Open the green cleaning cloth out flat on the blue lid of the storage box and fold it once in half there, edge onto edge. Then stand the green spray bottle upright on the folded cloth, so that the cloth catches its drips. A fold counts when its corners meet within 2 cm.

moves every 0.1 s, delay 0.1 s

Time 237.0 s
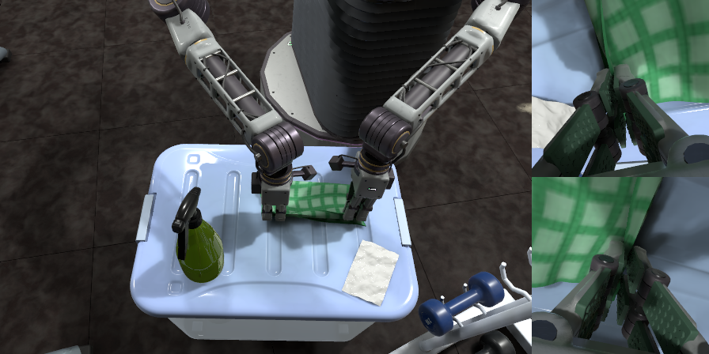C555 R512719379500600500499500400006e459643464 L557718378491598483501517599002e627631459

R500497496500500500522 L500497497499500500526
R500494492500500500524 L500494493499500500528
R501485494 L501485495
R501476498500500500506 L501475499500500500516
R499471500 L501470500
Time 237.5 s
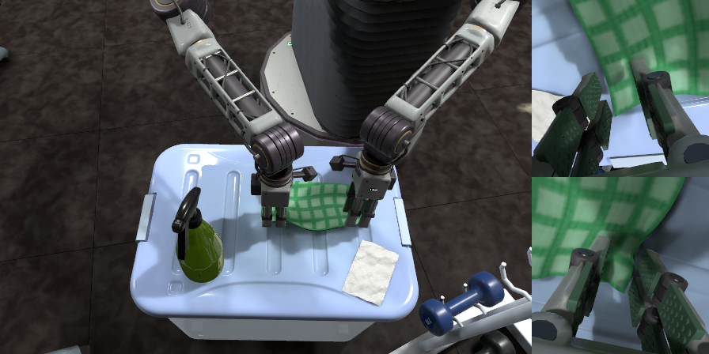C555 R512715377500600500499500400032e460642463 L557714376491598483501517599033e626630458

R499471500499501500504 L503471501
R496473501499504499500 L514478507502500500500e521489495
R493473502499508498504 L528486514503500499500e533491494
R490474503499513497500 L539492519504500498500
R487475504498516497505 L545496523506500497500
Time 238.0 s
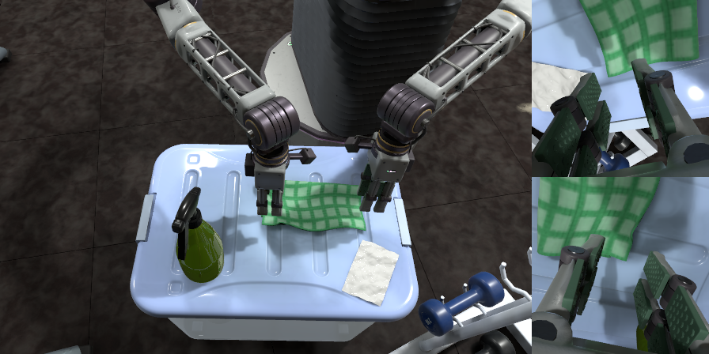C555 R510700377502600498490498401041e456637464 L565702379492599485501515599034e639623455

R485475505498516496500e484487510 L546498525506501497500
R485475505498516495504 L545502527506501497496
R485475504498516496500 L544507528506500497500
R485476504498516496505 L542511530505500498492e536502511
R485476505498517496500 L541514531505501498500e535501513
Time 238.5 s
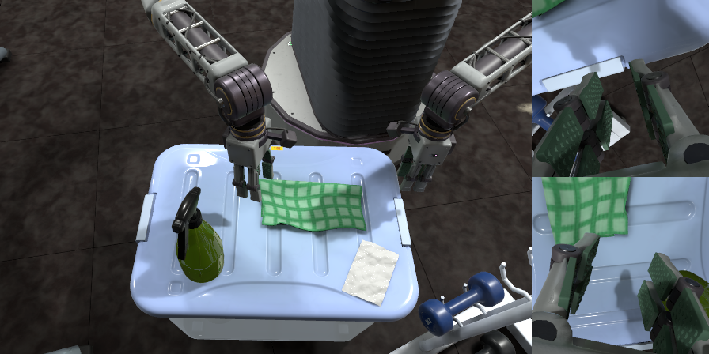C555 R502688379508599493462497408051e447630471 L587703392497600494502506600030e665623458

R485475505498517496504 L538514530505501498500
R486475505498516496500 L523509519504500498500
R485475504498516496505 L508503507502500499500
R484476504498516496500
R485476505498516496504
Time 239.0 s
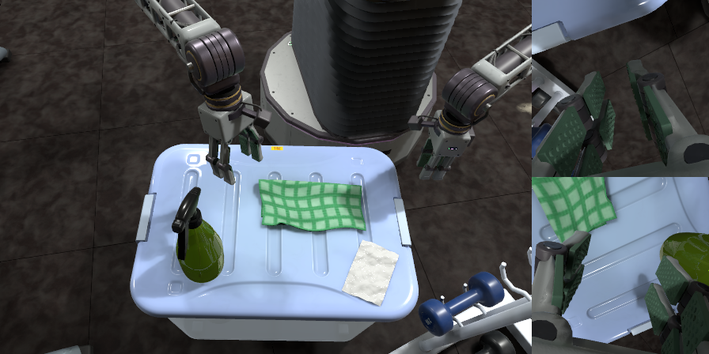C555 R492674381513598485432498427065e439622479 L602709403500600500503500600025e678624464

R486475505498516496500
R486476504498515496500
R491485503498509498500
hold
R501498501500501500500
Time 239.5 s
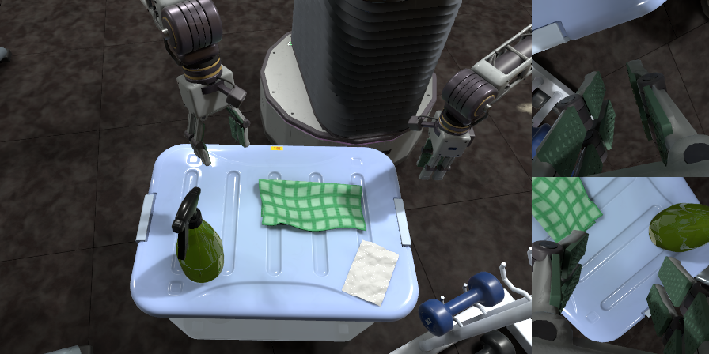C555 R486664383514596478416500445070e433612487 L602709403500600500503500600025e678624464

hold
hold
R512512501501492502493
R524526501503484504485
R529531501503482505500
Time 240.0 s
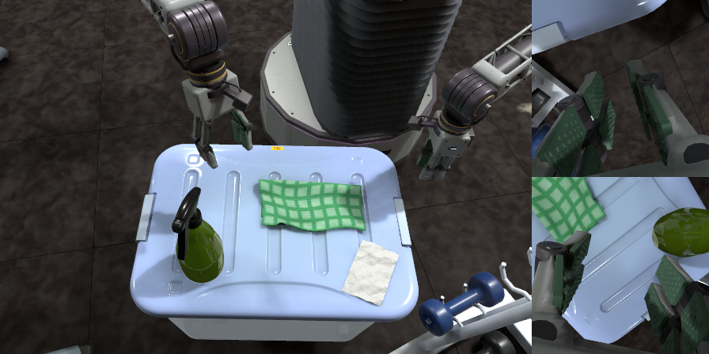C555 R489669383514597481421499439058e434614486 L602709403500600500503500600025e678624464

R528528501502483504492
R528529502502483504500
R527529502502482505492
R527529501502482505500
R527529501502483504492
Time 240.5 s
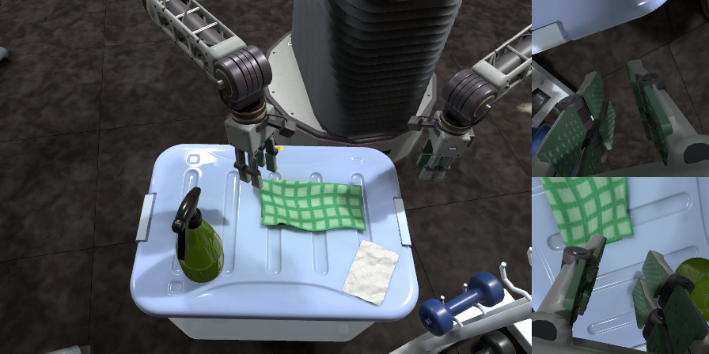C555 R505686383511599490446497416039e443628476 L602709403500600500503500600025e678624464

R528529501502483504500
R527529501502483505492
R527528501502483505500
R527528501502482504491
R528529501502482504500
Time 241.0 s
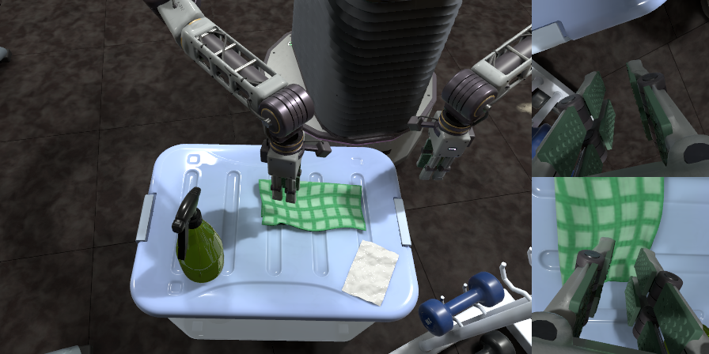C555 R520703383505600497478498403021e455639467 L602709403500600500503500600025e678624464

R526528501502484504500
R516522501501491503500
R504516501e507504496
R500515501
R499513500
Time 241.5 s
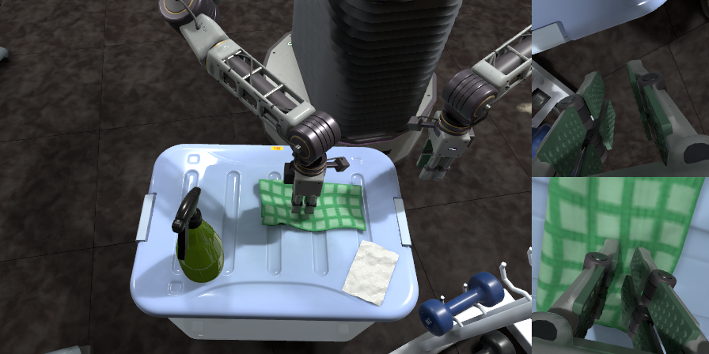C555 R529717384500600500496500400015e465645461 L602709403500600500503500600025e678624463

R500507501
R500502501
R500502501
R500502501500499500500
hold
hold
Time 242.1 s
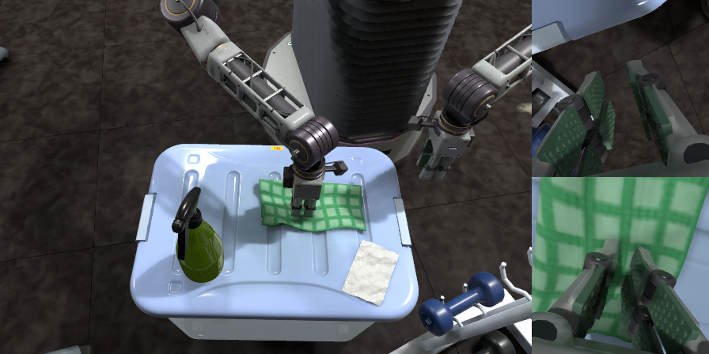C555 R529719383500600500496500400014e465646461 L602709403500600500503500600025e678624463

R500502509 L495496499500500501500
R500501516 L489494497500500502500
R500502521 L487494496500500502500
R501502522 L488494496500500502500
R501502522 L488494496500500503500
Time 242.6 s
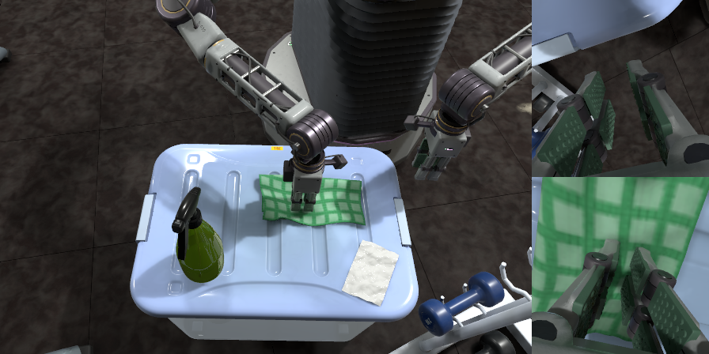C555 R529719388500600499497499400015e462646464 L598708402498600500503500600025e675624462

R501502522 L487494496499500503500
R500500521 L487494496499500503500
R500496519 L487494496500500502500
R500486512 L484495495500500502500
R500477504501501500503 L480496494500500503503e483500494
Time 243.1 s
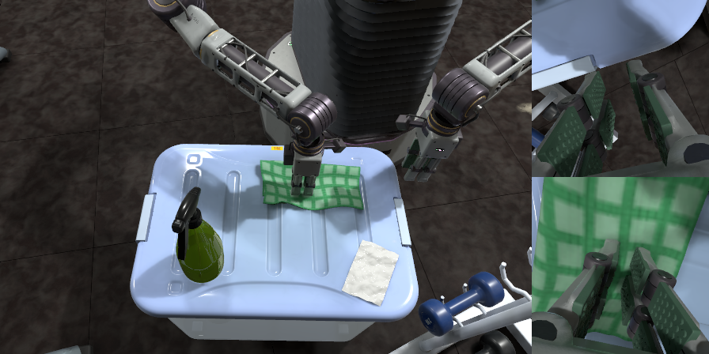C555 R529719399500600499497499400015e457645469 L591705399493600500503500600025e671625461

R495475498 L477497492500500503500e478500493
R490478494500500500509 L474498491499500503504
R482485488 L470499491499500503500
R475492484500500500509 L469500489500500503500
R472494482 L469500489500500503500
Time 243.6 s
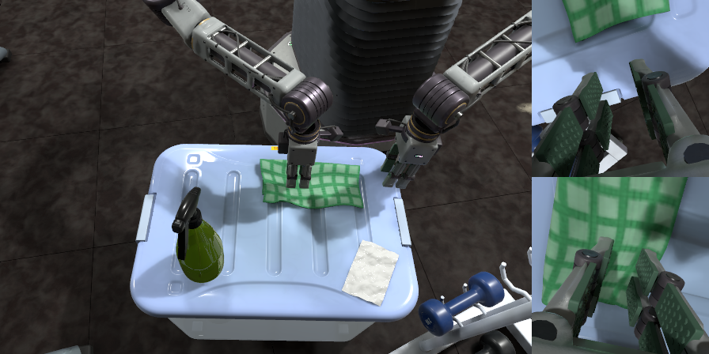C555 R524708397500600500497500400026e453640469 L577705394488599500503500600030e659626458

R474494483 L469500489499500503504
R484496490 L468500489499500503500
R495498497 L470500490499500502500
L482499495
hold
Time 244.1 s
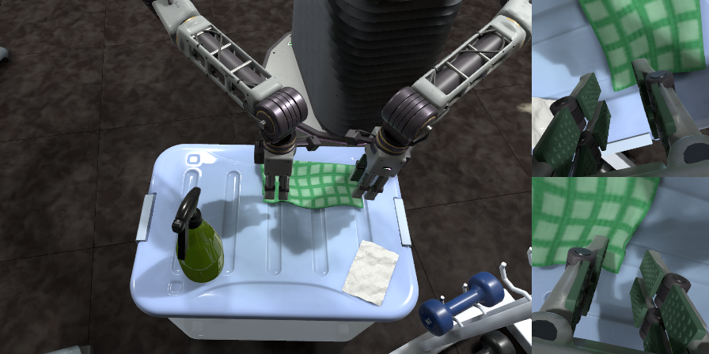C555 R514707390501600500497500400034e452637469 L559706388483599501503499600034e639628456

hold
hold
R500498501
R500504500502500500497 L500504504500500499488e497500501
R500515498506500500500 L499514511500500497500e495503502
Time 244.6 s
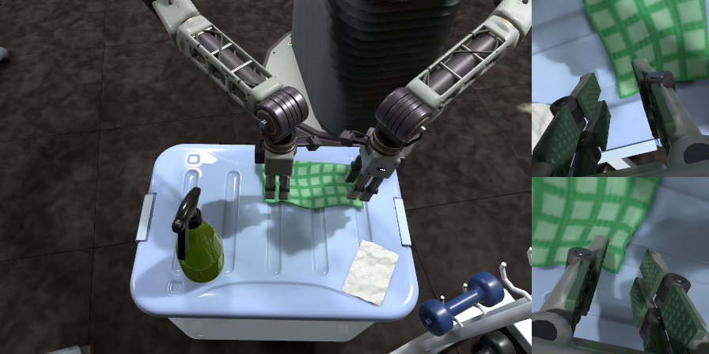C555 R514707390500600500497500400034e452637469 L558706388483599501503500600034e638628456

R500522498508500500495 L498520515500500496483e493507503
R501522498507500500500 L498521514500500496500e492508504
R500518499504500500500 L499519510499500497500
R500514500502500500500 L500515505
R500509501 L500509501
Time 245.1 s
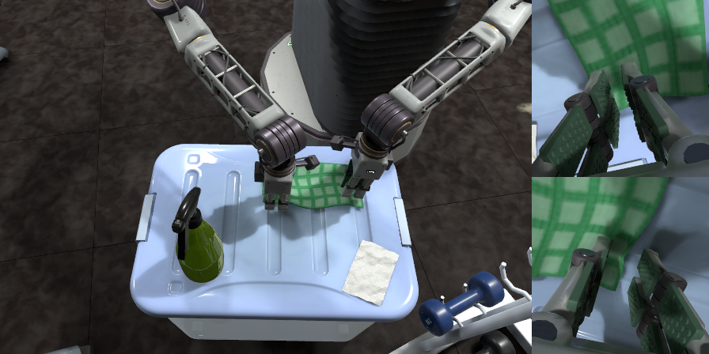C555 R514718388501599512497512401029e458642465 L557717393489599500503500600015e636631458

L500503500
hold
L501499501
hold
hold
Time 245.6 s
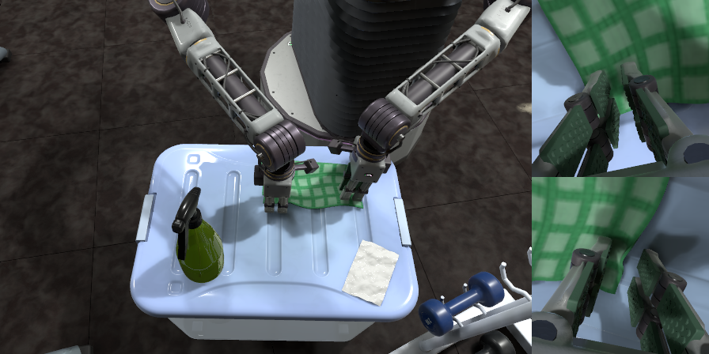C555 R514720388501599512497512401029e459643465 L557719394490599500503500600015e635632458

hold
hold
L501500500
L500502500
L500501501
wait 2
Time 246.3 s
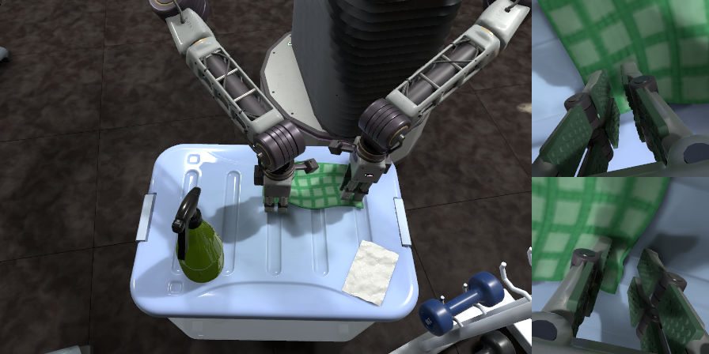C555 R514720388501599512497512401029e459643465 L557720394490599500503500600015e634633458

R500502503500500501492
R500502505500500501484
R500502507
R501501507501500500485
R501499508
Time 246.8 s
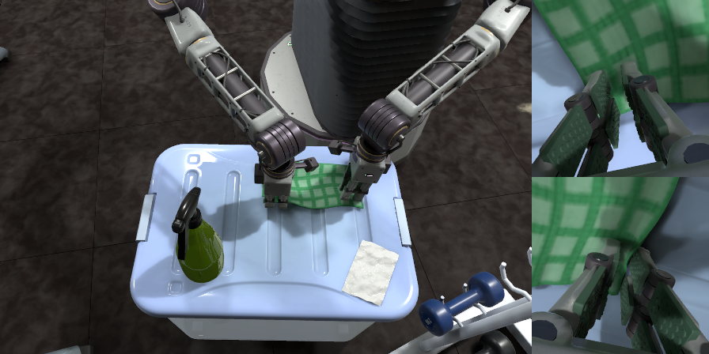C555 R514720390501599511496511401011e458643466 L557720394490599500503500600015e634633458

R500499508
R500499505
R501498502
hold
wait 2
R502488505
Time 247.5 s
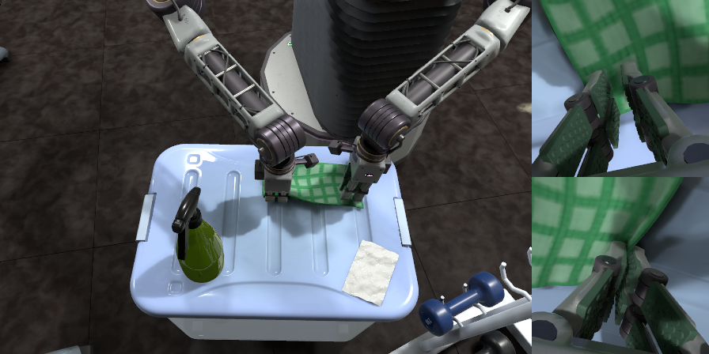C555 R514720392501599512496512401003e457643467 L557720394490599500503500600015e634633458

R503477509
R503473510
R504475511500500500500
R504480515497500500500
R505485520494500500500
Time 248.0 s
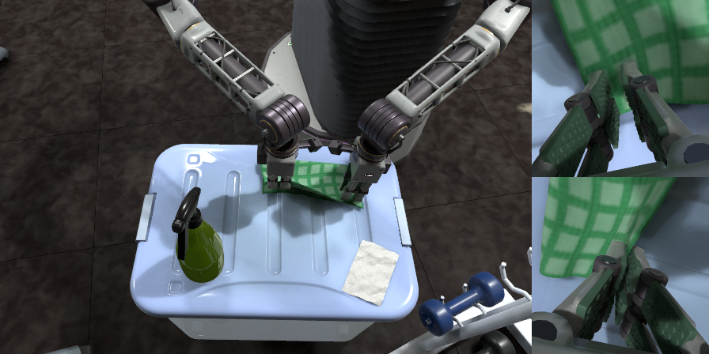C555 R515711396501599511496511401003e453639469 L557720394490599500503500600015e634633458

R505489521493500500500
R504492517493500500500
R500501506
R496510495499500500500
R494515490
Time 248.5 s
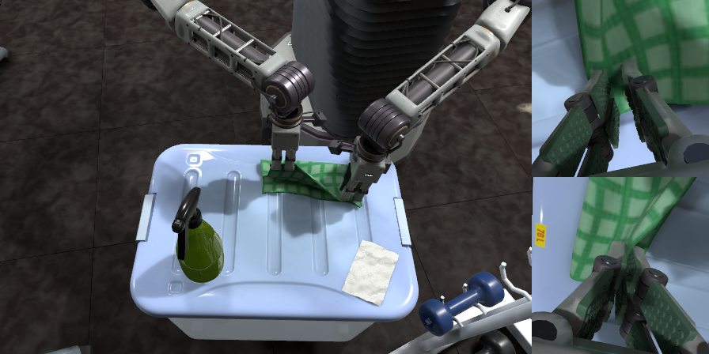C555 R517706404500600500496500400003e446635475 L557720394490599500503501600015e634633458

R495515489e506504495
R496515490
R497514492
R497513494
R498512495
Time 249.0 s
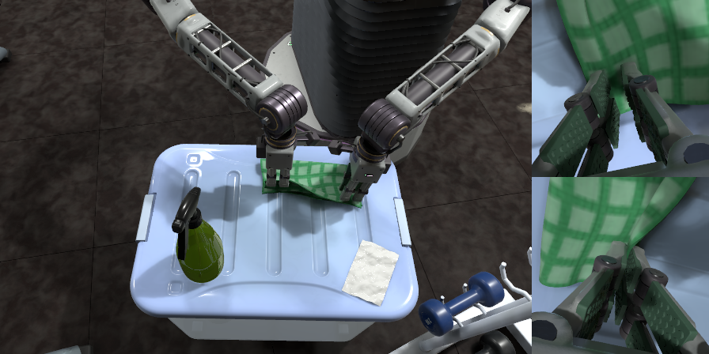C555 R515715399501600501496501400003e449638473 L557720394490599500503500600015e634632458

R499507497
hold
hold
hold
R500499501500500501513
R500498501500500501525
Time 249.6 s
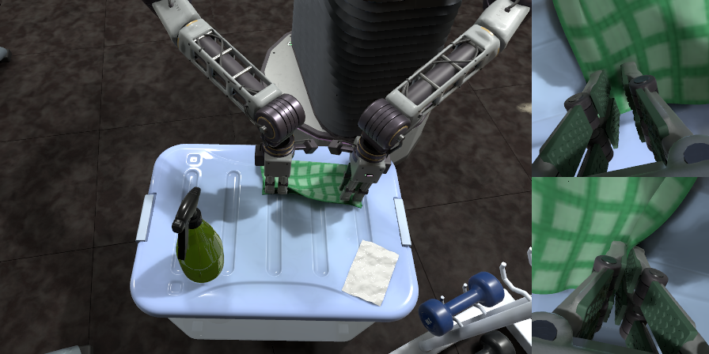C555 R514718397501600500497500400003e450639473 L557720394490599500503500600015e634632458

R500498500
R500496500499500500515 L500499501
R500488500 L501491501
R500480500500500500500 L501482501500500500513
R501476499 L500477501
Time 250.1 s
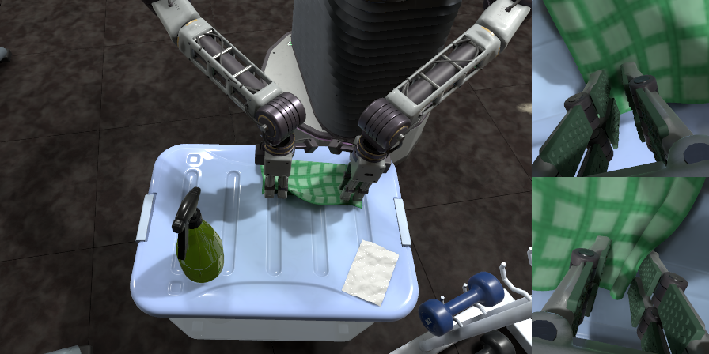C555 R514717397500600500497500400030e450639473 L557718394490599500503500600015e635632458

R501476500500500500504 L500476502500500500518
R501477500 L500476501
R500479500 L501477500
R500486500 L501486501
hold
